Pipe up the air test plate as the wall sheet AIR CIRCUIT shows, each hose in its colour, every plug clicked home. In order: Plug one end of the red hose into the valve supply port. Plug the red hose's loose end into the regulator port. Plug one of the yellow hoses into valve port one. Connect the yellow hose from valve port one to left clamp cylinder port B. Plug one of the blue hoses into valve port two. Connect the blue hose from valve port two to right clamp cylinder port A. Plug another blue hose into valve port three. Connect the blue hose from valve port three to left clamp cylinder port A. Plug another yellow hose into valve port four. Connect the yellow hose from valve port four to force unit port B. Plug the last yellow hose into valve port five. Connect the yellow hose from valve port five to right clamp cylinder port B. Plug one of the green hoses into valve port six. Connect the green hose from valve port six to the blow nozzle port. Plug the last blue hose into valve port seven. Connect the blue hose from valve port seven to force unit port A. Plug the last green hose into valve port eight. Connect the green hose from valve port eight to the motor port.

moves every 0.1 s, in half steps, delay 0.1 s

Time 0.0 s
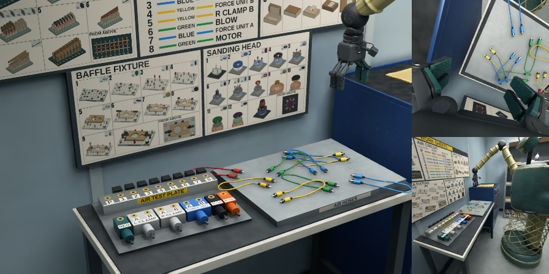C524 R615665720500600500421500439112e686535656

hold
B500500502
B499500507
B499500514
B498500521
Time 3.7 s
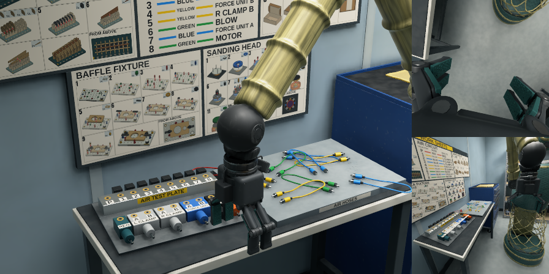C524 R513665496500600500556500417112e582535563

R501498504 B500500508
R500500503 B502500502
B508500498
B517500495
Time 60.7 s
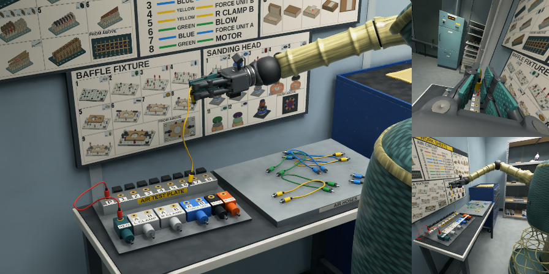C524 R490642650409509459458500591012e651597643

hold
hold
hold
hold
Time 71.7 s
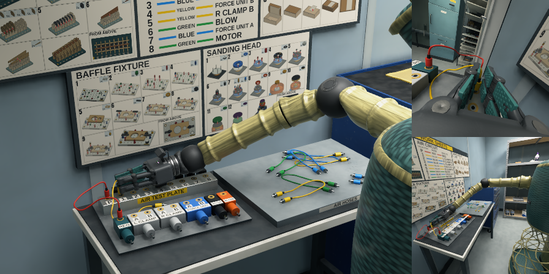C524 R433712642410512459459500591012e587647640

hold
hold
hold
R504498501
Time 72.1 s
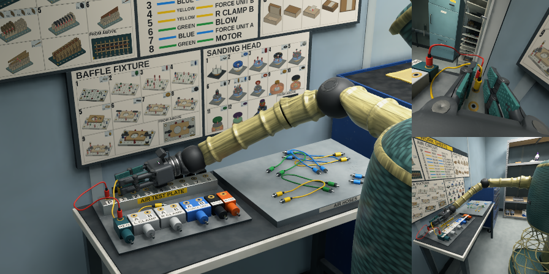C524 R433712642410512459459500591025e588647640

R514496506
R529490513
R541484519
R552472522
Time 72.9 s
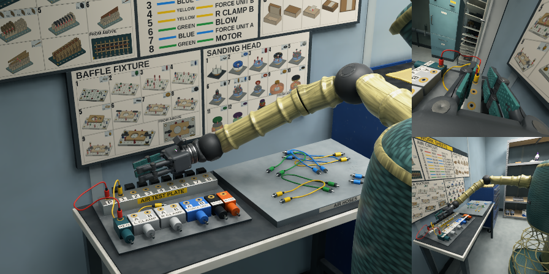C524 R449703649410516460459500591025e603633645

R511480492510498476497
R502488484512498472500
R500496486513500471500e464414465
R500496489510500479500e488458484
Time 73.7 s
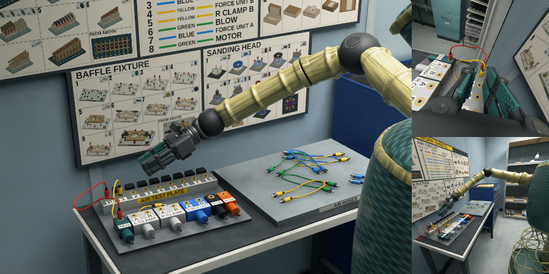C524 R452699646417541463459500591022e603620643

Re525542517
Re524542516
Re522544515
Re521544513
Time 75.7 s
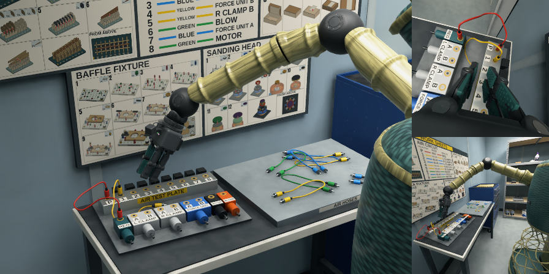C524 R453702638458588480459501591022e578594621

R502514487516500468500
R502512487515500466500
R502512484515500466500
R502514484515498466500e432508438
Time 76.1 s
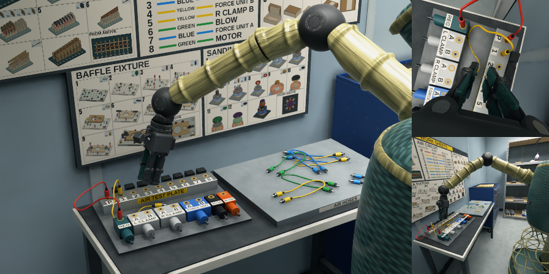C524 R454705636480597491459500591022e563590606

R502520487513498471500e443516449
R502526490512500478500e451520458
R502528493507500485500
R501526496506500489500
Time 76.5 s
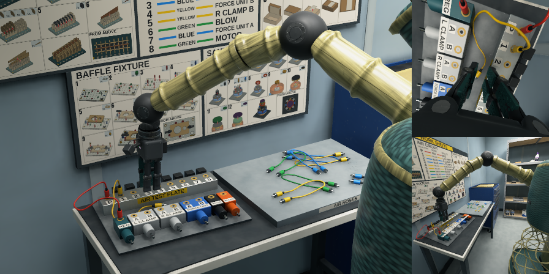C524 R454709634499600500459500591022e553594597

R500520497
R501514499
hold
hold
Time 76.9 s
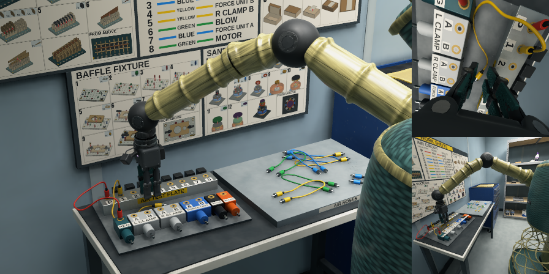C524 R454713633502600501459500591022e551596596

R499500499
hold
hold
R503500500500502500500
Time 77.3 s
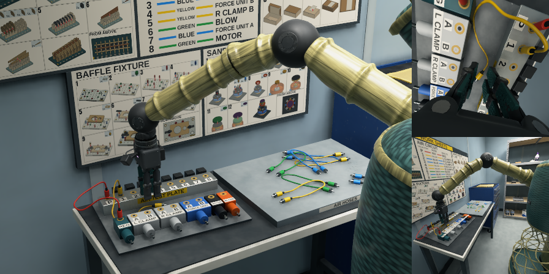C524 R454713633502600501459500591022e551596596

R503500500500506500500
R506500500500510500500
R508498500500512500500
R511498503499516501500
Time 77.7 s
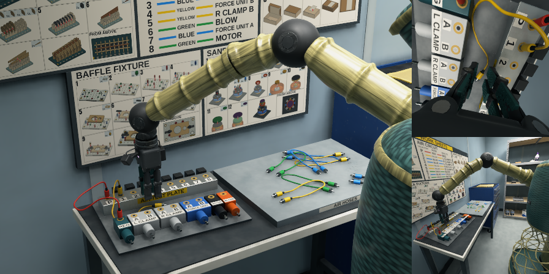C524 R455714633502600501464500593022e551595596

R514500503499520501500
R517500503499524501500
R518500502500522503500
R521500502500518503500
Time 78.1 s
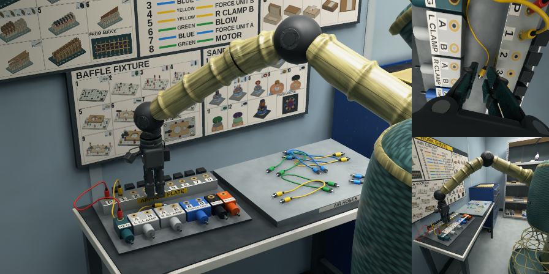C524 R458713634501600500479500598022e552592595

R525498506500516500500e514484506
R525498506500512500500
R524500505500506500500
R520500503
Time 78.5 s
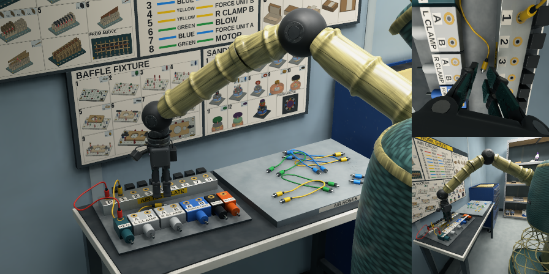C524 R463714635500600500489500599022e555589596

R513498502500502500500
hold
R503500500
R500500500
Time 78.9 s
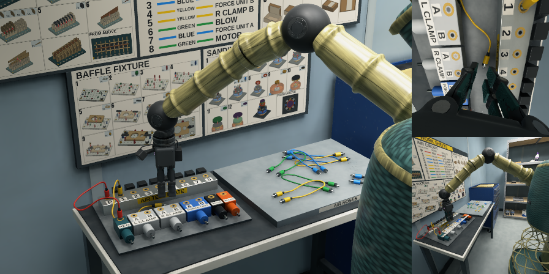C524 R466714635500600500490500600022e556587597

hold
hold
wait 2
R500500497508498500500
R500502494516498502500
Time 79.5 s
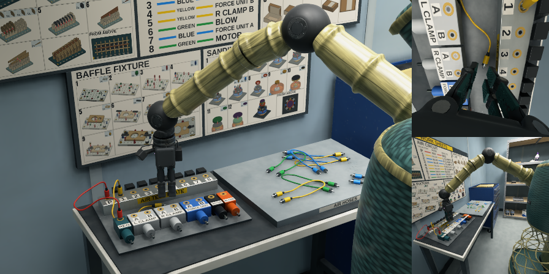C524 R466714636500600502490498599022e556587595

R500504489524498502500
R503510492527498502500
R500520497521498502500
R500532503511498500500
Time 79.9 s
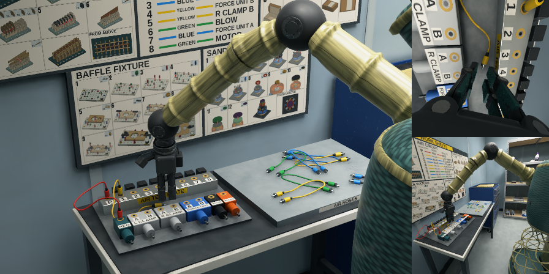C524 R466716634498598519488481597022e550583583

R500540508e489522503
R500540508501500501500
R500528506
R499514501
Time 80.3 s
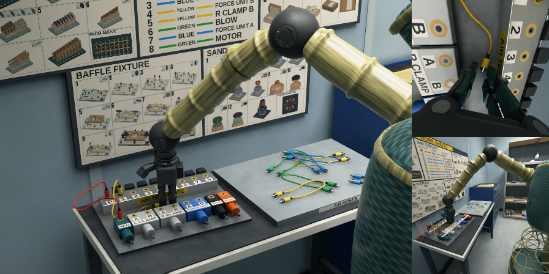C524 R466724636498598521488479597022e547588584

R500506500
hold
hold
R499498499500500500478
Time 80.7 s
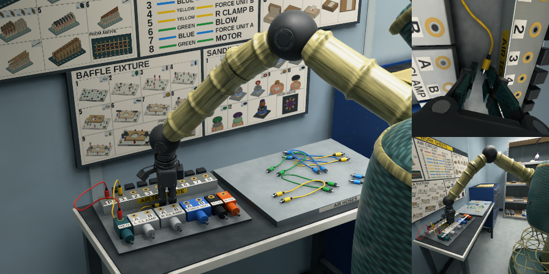C524 R466725636497598521488479597022e547588584

hold
R500500500
hold
hold
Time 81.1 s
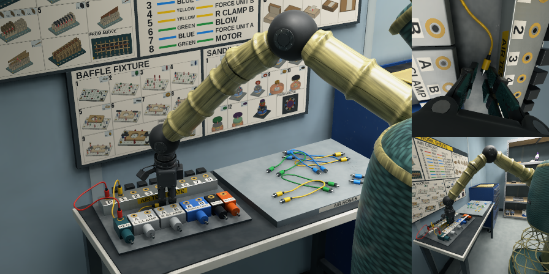C524 R466725636497598521488479597018e547588584

hold
hold
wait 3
R500496500500496500500
R501492499500492500500
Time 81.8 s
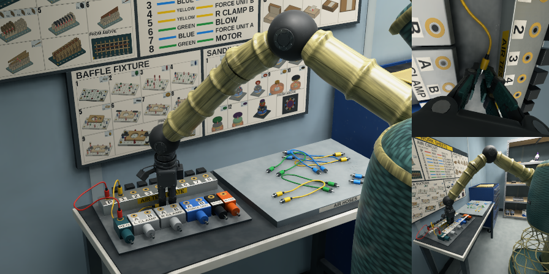C524 R466725636497598521488479597013e547588584

R501492499500484500500
R503492500500474500500
R503496500500466500500
R506498500500464500500
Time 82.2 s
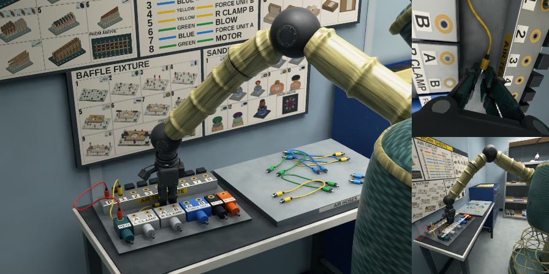C524 R466723636494598520473479594013e550586587

R504502499500466500500e526498536
R503502500499470501500
R503506500499480501500
R501506499500490500500
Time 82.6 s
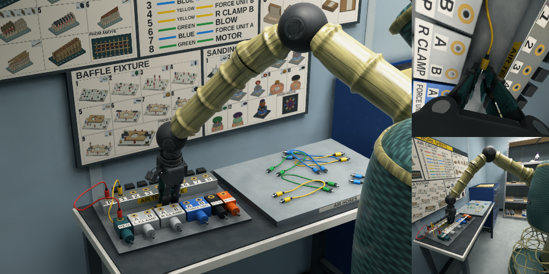C524 R467724636489598518452479585013e555586594

R500504497500496500500
R500502500500498500500
hold
hold
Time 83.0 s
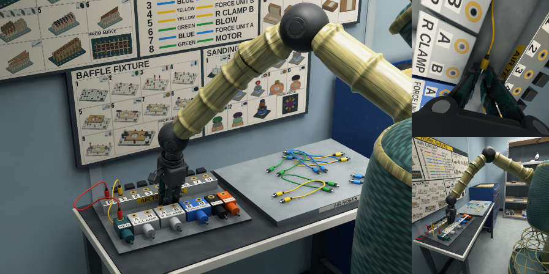C524 R467725636489598518449479583013e555586594

R499498499500500500511
hold
hold
hold
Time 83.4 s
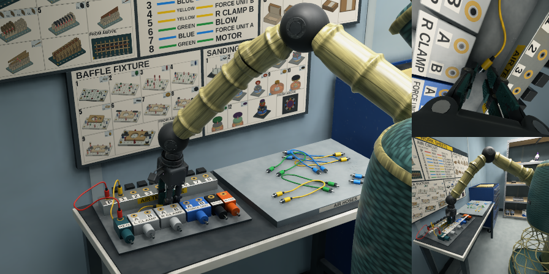C524 R467725636489598518449479583024e555586594

R501498499
R503486497
R503472494
R504454493
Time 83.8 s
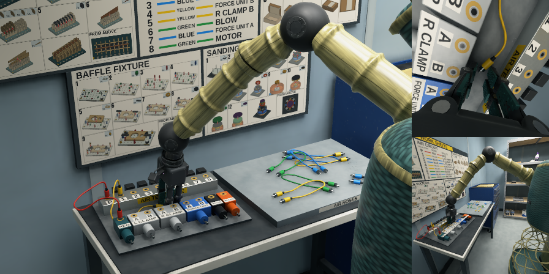C524 R467723635489598518449479583024e556584593

R506446492
R504452493
R503464494
R500482497
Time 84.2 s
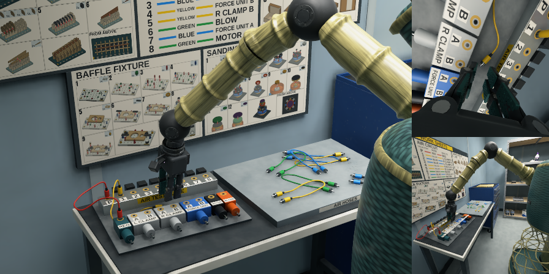C524 R468713634489598518449479583024e559577591

hold
R500500500
hold
hold
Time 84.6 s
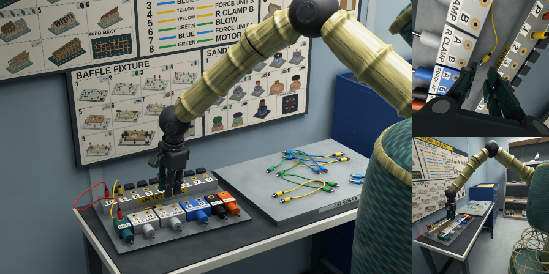C524 R468711633489598518449479583024e560577591

R500500500499500499500
R500500500494500497500
R499500499490500493500
R499500499486502491503e509526536
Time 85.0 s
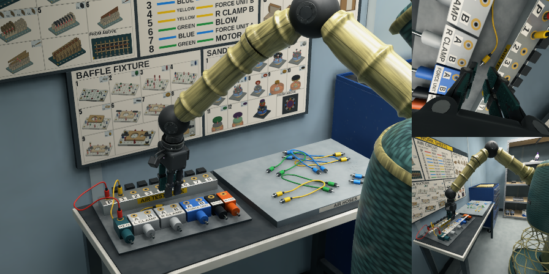C524 R468711634491598515449482584024e560578593

R496502496485504490500
R492502497483504491504
R482502493487506493500
R476504492493508496500
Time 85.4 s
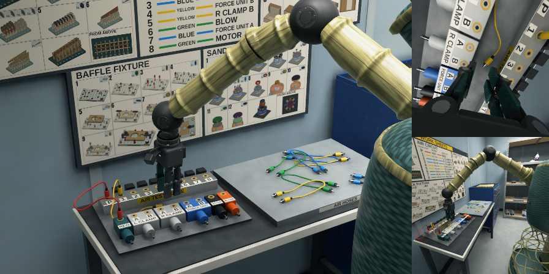C524 R467711633498600504450496586029e560585599

R469504488500508500500
R465504489506508503500
R468504489510506504500
R473502492511504506503e479500476
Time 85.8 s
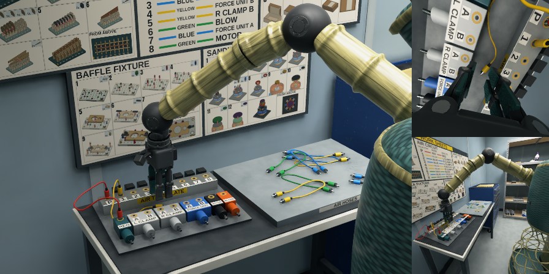C524 R460712631498600505455495589029e554588595

R480500494510502504500
R486500497507500504500
hold
hold
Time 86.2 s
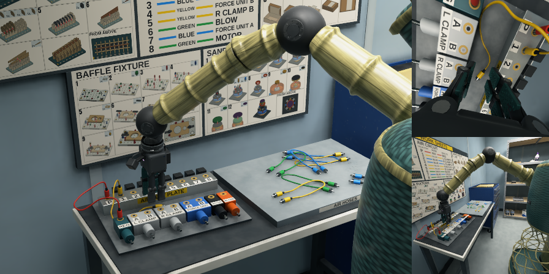C524 R456713630495599511456488589032e552587591

hold
hold
hold
R497504503497502494500
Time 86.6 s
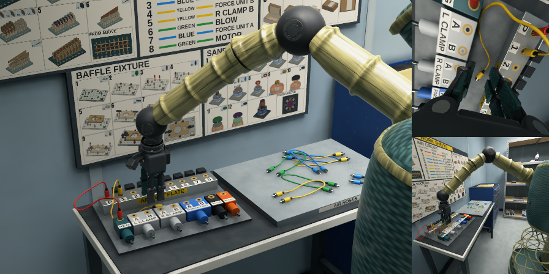C524 R456713630495599511457488589032e552587591

R494508506493506490500
R493516507490506487500
R494522508489506486500
R496526507493504490500
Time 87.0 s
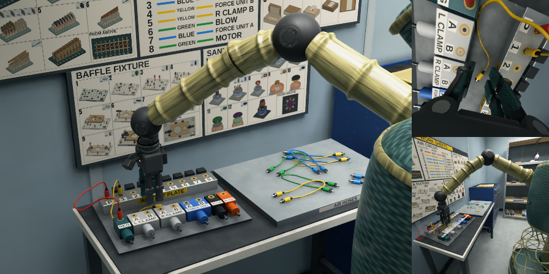C524 R455715631503600505459496591032e549596594

R499530504497502494500
R500528500
R501524501
R501524501
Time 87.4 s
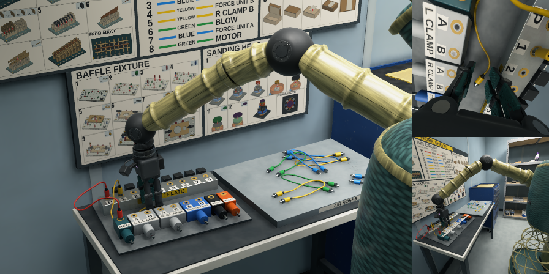C524 R455721632507600503461500592032e547602595

R501524501
R501518501
R500510500
R500506500500500500468
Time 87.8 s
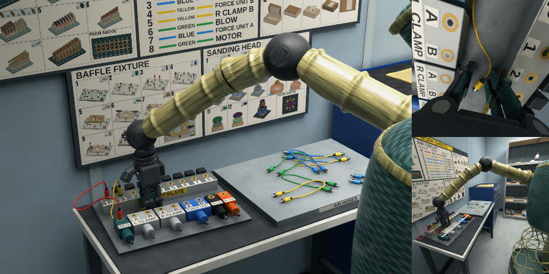C524 R455725632507600503461500592032e546604595

hold
hold
hold
R501504499500500500500
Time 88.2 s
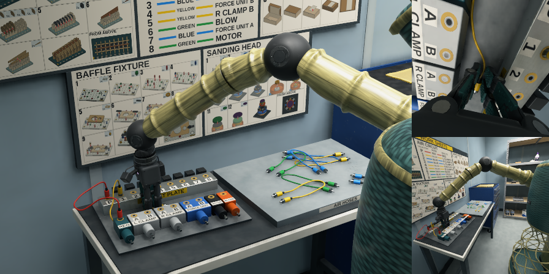C524 R455726632506600503461500592012e546604595

hold
hold
R500498497e504502507
R500492497
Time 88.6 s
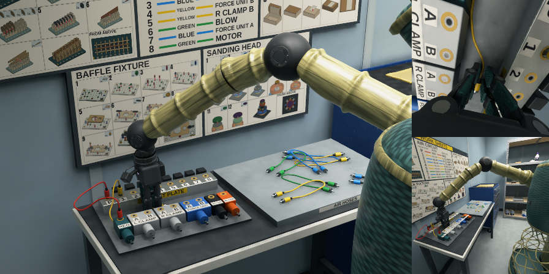C524 R455726632506600503461500592012e546604596

R500480500499500501500
R500468500499502504500
R500462497497506506500
R500460494496510510500
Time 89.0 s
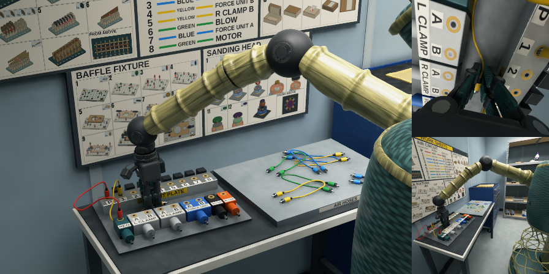C524 R455721632504600502462500592012e549600596

R500460492495514515500
R502462490494516520500
R502468490494518523500
R500474489492522524500
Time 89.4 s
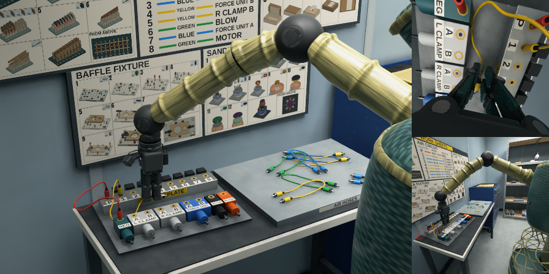C524 R455713630492600499472499596012e556590598

R500476486492524527500
R502478484494522528500e545460518
R503480483497522528500e541460511
R503484483498522527500e530458493
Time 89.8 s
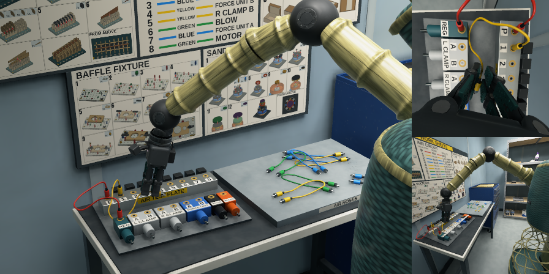C524 R455708627472596497489499599012e565581600

R505488479498522527500e517458481
R505488476499524528500e512460475
R505490476502524528500e509464472
R506492477504522527500e506470475
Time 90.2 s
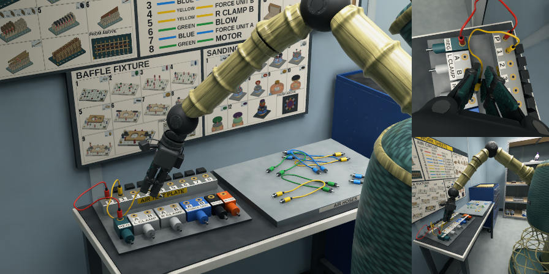C524 R456705622452588504507500600012e568572595

R506494477504522527500
R506494475504522527500
R506492475507524527500e504488490
R508492476509524527500e507496502
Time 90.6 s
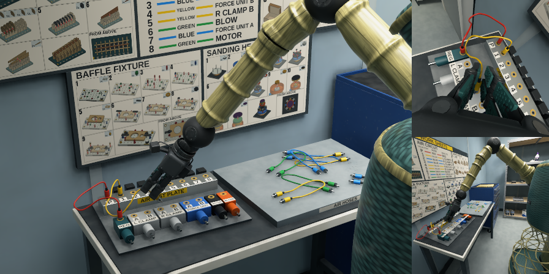C524 R457704617437576515523500597012e569568591

R509494478509524527500e505504511
R506494475509522527500e504512518
R506494477511522526500e500520523
R506494477512522524500e490522513
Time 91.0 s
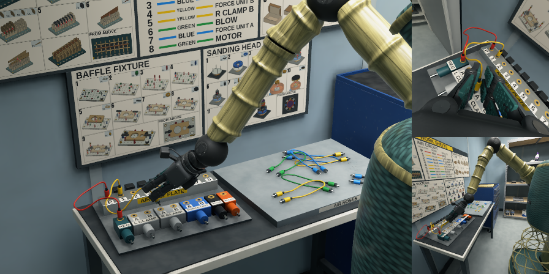C524 R459702612428561532540500591012e569570594

R506494477514522526500e476522498
R505496476515524524500e473534504
R502500476515524524500e473550518
R503506480517522523500e468562525
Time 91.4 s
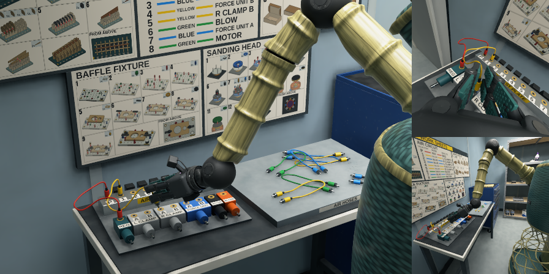C524 R460701608426543551556499583012e565576596

R502510482519522523500e461570523
R499512482519522523500e453568506
R497514489518520522500e456572506
R494514497517518517500e469578519
